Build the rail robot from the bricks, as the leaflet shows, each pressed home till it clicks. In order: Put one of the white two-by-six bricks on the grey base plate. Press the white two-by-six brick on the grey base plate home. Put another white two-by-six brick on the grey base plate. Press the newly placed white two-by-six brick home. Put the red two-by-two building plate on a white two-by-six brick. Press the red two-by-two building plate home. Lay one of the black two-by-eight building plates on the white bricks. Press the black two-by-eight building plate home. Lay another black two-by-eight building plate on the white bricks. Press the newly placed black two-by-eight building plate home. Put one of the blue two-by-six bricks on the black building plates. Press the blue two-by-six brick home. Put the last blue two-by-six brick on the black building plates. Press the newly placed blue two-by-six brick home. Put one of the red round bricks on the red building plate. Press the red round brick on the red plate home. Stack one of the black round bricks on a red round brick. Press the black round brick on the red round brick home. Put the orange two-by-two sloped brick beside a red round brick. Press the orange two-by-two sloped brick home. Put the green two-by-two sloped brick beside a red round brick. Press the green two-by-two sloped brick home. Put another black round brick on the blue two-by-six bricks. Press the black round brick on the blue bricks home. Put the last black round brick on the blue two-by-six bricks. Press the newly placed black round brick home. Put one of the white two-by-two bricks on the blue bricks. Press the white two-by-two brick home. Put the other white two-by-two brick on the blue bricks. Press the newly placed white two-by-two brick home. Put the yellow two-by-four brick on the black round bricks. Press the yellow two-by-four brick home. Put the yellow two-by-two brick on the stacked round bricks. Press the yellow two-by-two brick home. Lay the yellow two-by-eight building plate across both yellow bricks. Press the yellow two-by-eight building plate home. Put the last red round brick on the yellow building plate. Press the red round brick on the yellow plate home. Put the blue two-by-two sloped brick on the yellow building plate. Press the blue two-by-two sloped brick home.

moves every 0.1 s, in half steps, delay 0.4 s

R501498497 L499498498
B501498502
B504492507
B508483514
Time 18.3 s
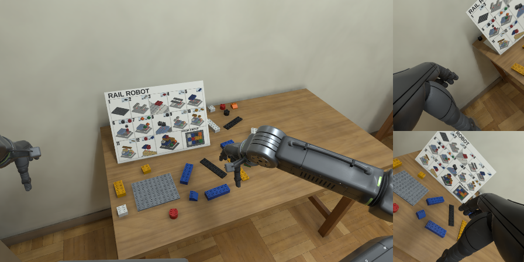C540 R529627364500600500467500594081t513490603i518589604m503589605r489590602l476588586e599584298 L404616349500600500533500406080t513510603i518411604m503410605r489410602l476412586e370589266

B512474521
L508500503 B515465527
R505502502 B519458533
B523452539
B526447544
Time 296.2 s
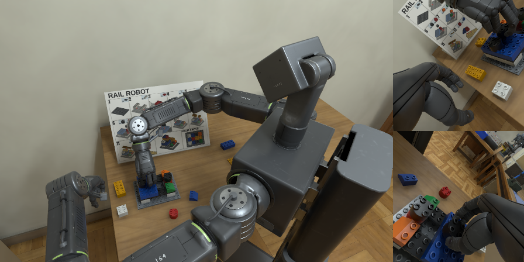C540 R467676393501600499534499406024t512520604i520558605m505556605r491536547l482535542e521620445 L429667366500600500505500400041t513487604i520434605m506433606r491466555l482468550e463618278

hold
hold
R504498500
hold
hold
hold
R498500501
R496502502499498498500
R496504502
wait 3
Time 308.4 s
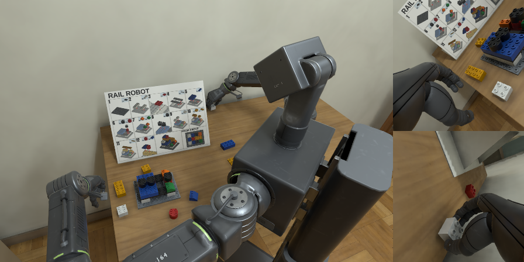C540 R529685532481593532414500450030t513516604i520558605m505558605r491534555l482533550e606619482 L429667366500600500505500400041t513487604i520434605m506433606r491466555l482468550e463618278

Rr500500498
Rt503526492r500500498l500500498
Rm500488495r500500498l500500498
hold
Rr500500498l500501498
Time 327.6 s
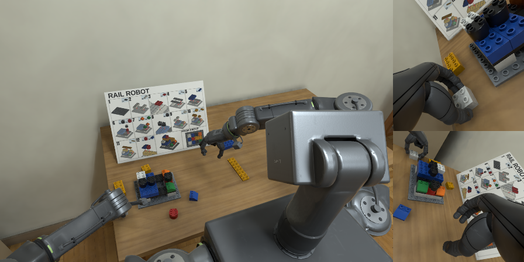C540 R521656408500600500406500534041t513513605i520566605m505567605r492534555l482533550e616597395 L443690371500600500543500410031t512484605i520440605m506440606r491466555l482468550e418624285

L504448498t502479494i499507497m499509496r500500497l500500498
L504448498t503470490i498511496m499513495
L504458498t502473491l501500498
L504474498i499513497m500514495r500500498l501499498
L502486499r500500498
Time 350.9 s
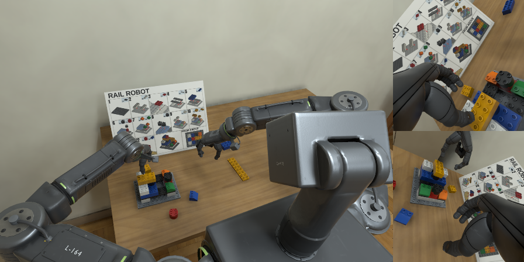C540 R518656406500600500405500531041t513513605i520566605m505567605r492534555l482533550e614597396 L461661400500600499480499402045t513490604i520432605m505432605r491466555l482467550e423614310

L488572555503578501500
L492576547503570501500
L494568537503558501500
L497546521503540501500
L500524509
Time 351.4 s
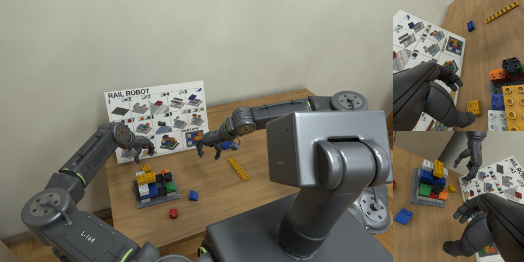C540 R518656406500600500405500531041t513513605i520566605m505567605r492534555l482533550e614596396 L457669414500600499431499428047t513490604i520431605m505431605r491466555l482467550e431623325

hold
L499502498501502502500
hold
hold
L502498499
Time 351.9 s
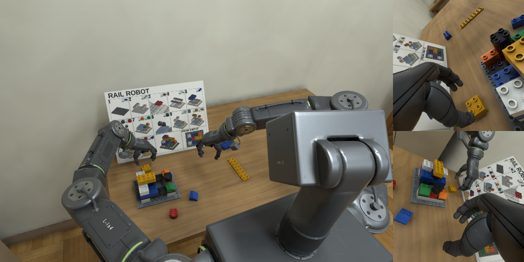C540 R518656406500600500405500531041t513513605i520566605m505567605r492534555l482533550e614596396 L457679419500600500413500450047t513490604i520431605m505431605r491466555l482467550e440629336

L502500499
L502510499
L502526499
L502538499
L502544499e514516511
L500540500
L500534500t500497500i500503500m500502500
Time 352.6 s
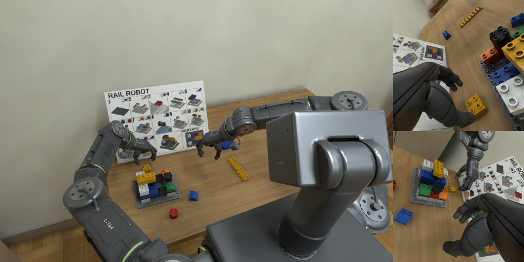C540 R518656406500600500405500531041t513513605i520566605m505567605r492534555l482533550e614597396 L456680419500600500413500450047t513490604i520431605m505431605r491466555l482467550e441629337

L500522500t500494500i500505500m500505500
L500514500i500505500
Lt500495500i500505500m500504500
Lt500496500i500505500m500504500
Lt500496500i500505500m500504500
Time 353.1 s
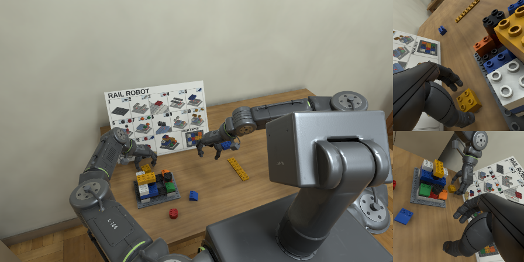C540 R518656406500600500405500531041t513513605i520566605m505567605r492534555l482533550e614597396 L456689420500600500413500450045t513489604i520432605m505432605r491466555l482467550e443633338

L500496496t500496500i500505500m500504500
L502486495t500496500i500505500m500504500
L502474495t500501500i500499500m500504500
L504456494t500495499i499502500m500501500
L504444496t501484496i499507498m500505498r500500498l500500499
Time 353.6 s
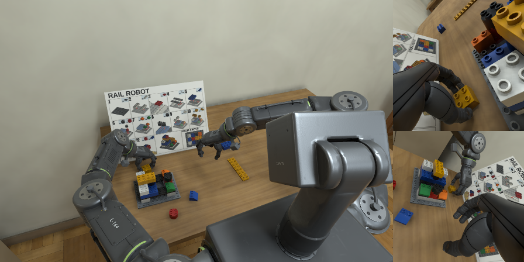C540 R518656406500600500405500531041t513513605i520566605m505567605r492534555l482533550e614597396 L456690420500600500413500450030t513482605i520440605m505439605r491466555l482467550e444633338

L503444496t502474492i498512497m500509496l501500498
L501454497t503473491i498514496m500512495r500500498
L501472497i498514496m499513496r500500498l501499498
L501486497r500500498l501500498
Lr500500498l500500498
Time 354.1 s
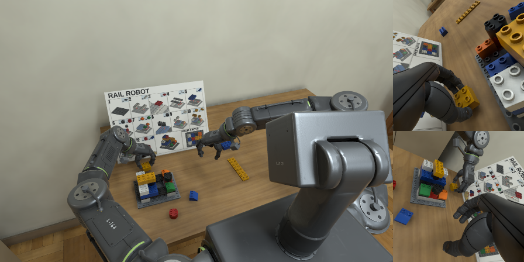C540 R518656406500600500405500531041t513513605i520566605m505567605r492534555l482533550e614597396 L456683419500600500413500450027t513481604i520441605m505441605r491466554l482467549e441629337

Lr500500498l500500498
hold
Lt502474491m500512495r500500498l500500498
hold
hold
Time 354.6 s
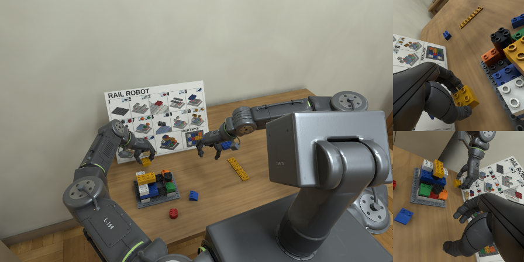C540 R518656406500600500405500531041t513513605i520566605m505567605r492534555l482533550e614597396 L456678419500600500413500450026t513480604i519442605m505442605r492466551l482467546e441628337

L500498496i499514496r500499498l500499499
hold
hold
hold
L507492496500488500500
L515484495500474500500
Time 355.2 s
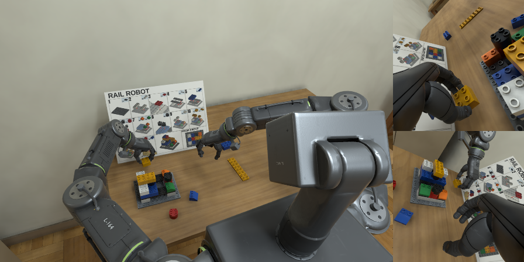C540 R518656406500600500405500531041t513513605i520566605m505567605r492534555l482533550e614597396 L456678419500600500413500450026t513480604i520442605m505442605r492465548l482466543e440628336

L522472491500456500500e464478464
L529462487500442500500e459464458
L534456487500434500500
L538456487502430499500
L542458486502430499500
L544462480501428497500
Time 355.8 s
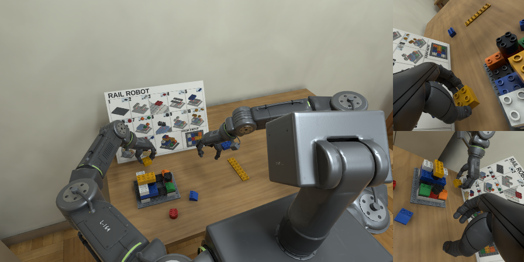C540 R518656406500600500405500531041t513513605i520566605m505567605r492534555l482533550e614597396 L458676419499600500422499437026t513480604i520442605m505442605r492465548l482466543e435625331

L546468472501428497500
L546476463501428497500
L549486451501430497500
L551494441499430498500e504478504
L551498436499430498500e508486512
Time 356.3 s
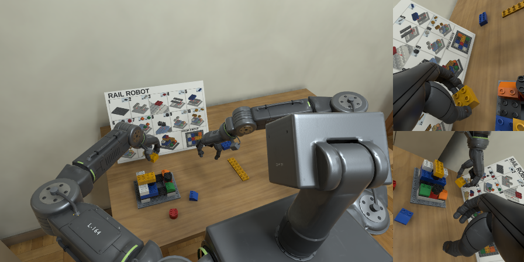C540 R518656406500600500405500531041t513513605i520566605m505567605r492534555l482533550e614597396 L466667416499600500463499407026t513480604i520442605m505442605r492465548l482466543e430615325

L547500438500434500500e511490517
L537510450500450500500e512500519
L525524465500466500500e512502519
L512528480e509496513
L504524491e507494510
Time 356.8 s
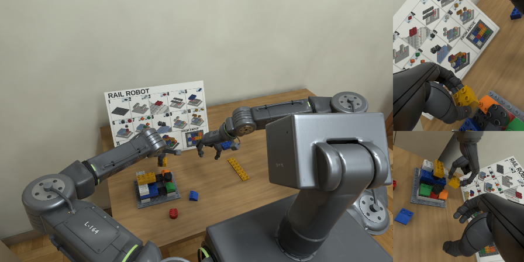C540 R518656406500600500405500531041t513513605i520566605m505567605r492534555l482533550e614597396 L477665405500600500512500401026t513480604i520442605m505442605r492465548l482466543e430611325

L500516496e505492506
L499506498498498501500e502496504
hold
hold
hold
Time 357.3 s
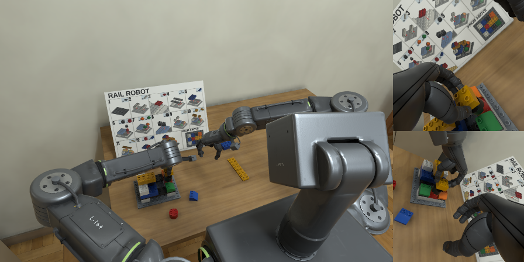C540 R518656406500600500405500531041t513513605i520566605m505567605r492534555l482533550e614597396 L481670399500600500531500405026t513480604i520442605m505442605r492465548l482466543e432610327

L501502497t501474491r500499499l500499500
L499506498
L498508496
L499506498
hold
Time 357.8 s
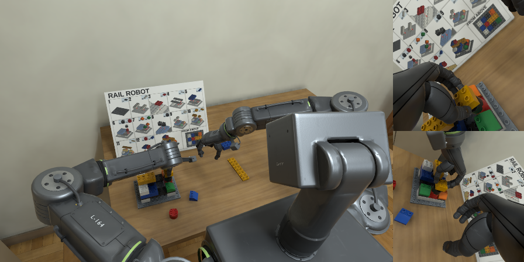C540 R518656406500600500405500531041t513513605i520566605m505567605r492534555l482533550e614597396 L480670399500600499532500405026t512480604i520442605m505442605r492465547l482466543e432610328

hold
L498500496
hold
hold
L498498496
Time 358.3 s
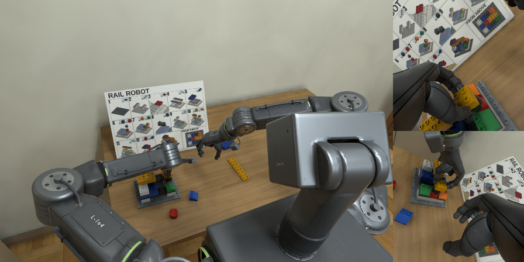C540 R518656406500600500405500531041t513513605i520566605m505567605r492534555l482533550e614597396 L480672399500600499532500405026t511480604i520442605m505441605r492464547l482465543e432610328

L500498496
L502498495502500499500
L503500496
L504500498
L503500501
L501502502
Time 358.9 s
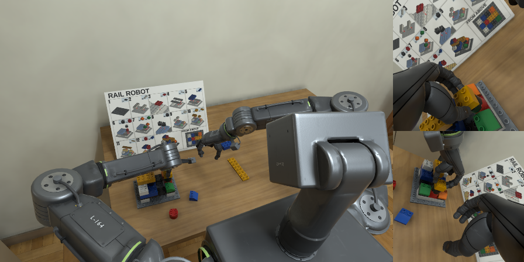C540 R518656406500600500405500531041t513513605i520566605m505567605r492534555l482533550e614597396 L480672399500600500532500405026t512480604i520442605m505441605r492464547l482465543e432610327

hold
L500504500
L499508498
L499512498t504474491
L499512498
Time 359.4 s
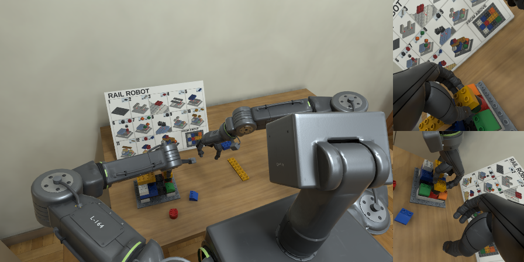C540 R518656406500600500405500531041t513513605i520566605m505567605r492534555l482533550e614597396 L480672399500600500532500405026t512480604i520442605m505442605r492464547l482465543e432611327

hold
hold
hold
L501502497t502480494i499510497m500509497
L502500499t501493499i500503499m500503499
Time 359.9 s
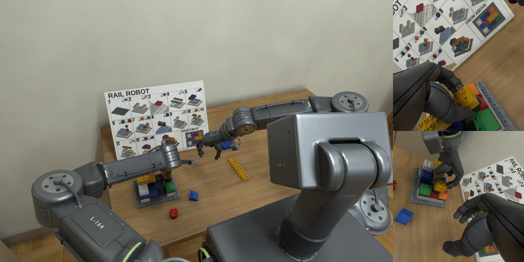C540 R518656406500600500405500531041t513513605i520566605m505567605r492534555l482533550e614597396 L480673399500600500532500405026t512480604i520442605m505442605r492464547l482465543e432611327

Lt500501500i500499500m500499500
L502500499t500501500i500499500m500499500
Lt500501500i500498500m500498500
L502494499t500502500i500498500m500498500
L501474497t500506500i500495500m500495500r500501501l500500501
L501454502t501506500i500494500m500495500r500502503l500501503
L494458519t501504500r500501505l500501502
L488476538t501501500r500501503l501501504
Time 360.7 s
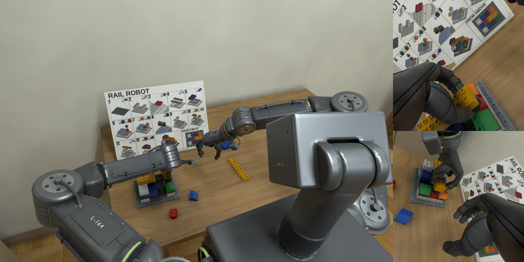C540 R518656406500600500405500531041t513513605i520566605m505567605r492534555l482533550e614597396 L480673399500600500532500405031t512483604i520440605m505440605r492464547l482465543e432611327

L488494538t500499500r500500502l500500503e513494518
L493504526r500500502
L498506510
L500512500r500500502l500500501
L500516496r500500503l501501502
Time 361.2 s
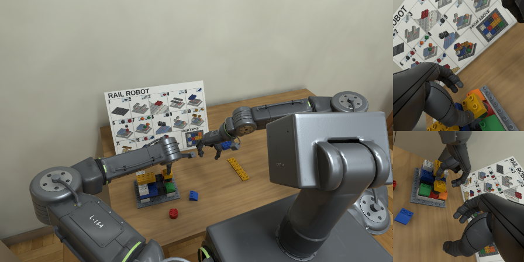C540 R518656406500600500405500531041t513513605i520566605m505567605r492534555l482533550e614597396 L479667403500600500532500405042t513489604i520434605m505434605r492466551l482466547e433609328

L501520497
L501522497
L501522497
L499522498
L497520499
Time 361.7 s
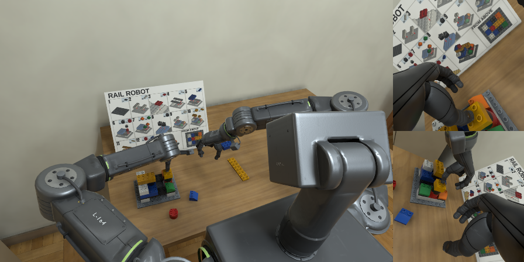C540 R518656406500600500405500531041t513513605i520566605m505567605r492534555l482533550e614597396 L478669405500600500532500405041t513487604i520434605m505434605r492466555l482467550e434610329

L496512500
L497500499t501501501
L500482496t501501501
L504464487
L514458466e493472486
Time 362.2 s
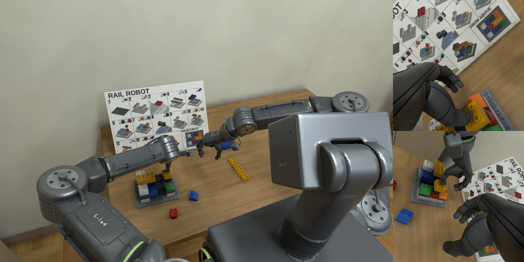C540 R518656406500600500405500531041t513513605i520566605m505567605r492534555l482533550e614597396 L479670405501600499532499405040t512487604i520434605m505434605r492466556l482467550e434610330

L524466445e495464485
L528478435e497460486
L523486439e501460488
L515492459e500470491
L507496479498500501500
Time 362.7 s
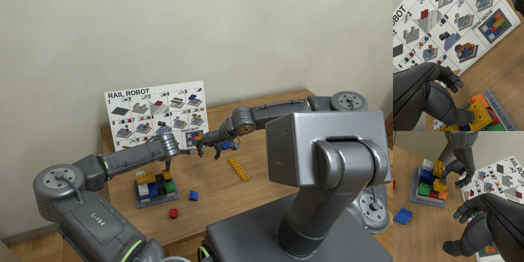C540 R518656406500600500405500531041t513513605i520566605m505567605r492534555l482533550e614597396 L480665403500600500532500405042t513488605i520434605m505434605r492466556l482467550e433606328

hold
hold
hold
hold
Lt499502500i499497501m500503499
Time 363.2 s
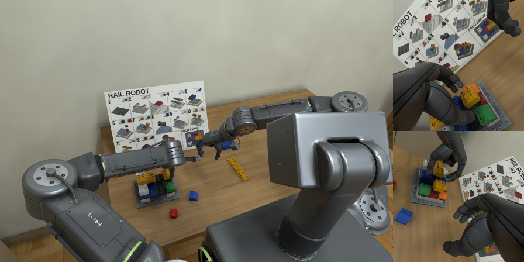C540 R518656406500600500405500531041t513513605i520566605m505567605r492534555l482533550e614597396 L483663394500600500532500405042t513488605i520434605m505434605r492466556l482467550e432601325

Lt499509501i497489502m499514491
Lt500517500i496484501m499525476
Lt500519498i495483498m500525465
Li496488497m501513470
Lt500507498i498494498m500504482
Li498498499m501501493
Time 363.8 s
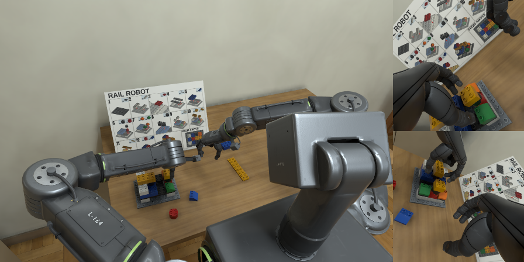C540 R518656406500600500405500531041t513513605i520566605m505567605r492534555l482533550e614597396 L483663393500600500532500405048t512497606i517423607m504449595r492466556l482467550e432601326

Lm500501497
R500496500 L504500498500502500500t500499500i499501500
R497476508 L521504507500512500500
R494452519 L545512518500526500500t500496501i500502500
R488418535 L574520532500544500500i500503501
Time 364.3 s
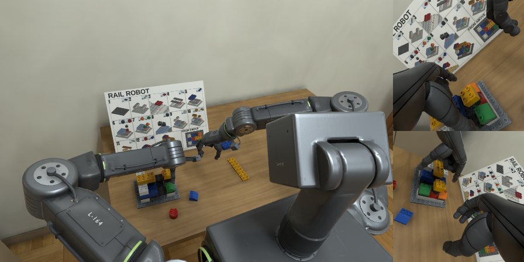C540 R518656406500600500405500531041t513513605i520566605m505567605r492534555l482533550e614597396 L483663393500600500532500405060t512510603i513411604m505463563r492466556l482467550e432601326

R486394547 L597528541500558500500t500494501i500506501
R481374556e473462496 L611532547502568499500t500492502i500508502m500500499r500500499e552518563
R480364557e464460496 L619536550502572499500t500497500i500503500r500501500e558520567
R476360555e454458494 L624534550502574499500t500497496i500503496e567520571
R475362548e448460495 L625534549502574499500t500495500i500504501e574524568
